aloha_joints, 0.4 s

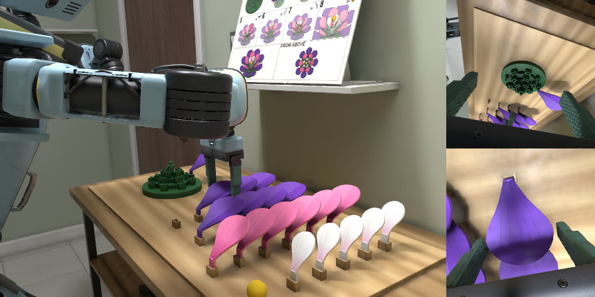R joints 110 57 -87 115 83 -88 58, 464 -268 75, 2 0 -100, 0 100 0, 92. L joints 106 64 -58 127 108 -85 -21, 401 203 225, 2 -44 -90, 100 8 -2, 110. Torso joints 379. Base. Camera 4 -1014 351, 52 83 -21, 84 -53 -4
[1.848, 1.110, -1.016, 2.216, 1.886, -1.487, -0.361, 1.00, 1.918, 0.988, -1.518, 2.010, 1.441, -1.529, 1.018, 0.84, 0.379, 0.000, 0.000, 0.000]

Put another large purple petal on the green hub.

[1.848, 1.110, -1.016, 2.216, 1.887, -1.487, -0.361, 1.00, 1.918, 0.987, -1.517, 2.005, 1.448, -1.532, 1.014, 0.47, 0.379, 0.000, 0.000, 0.000]
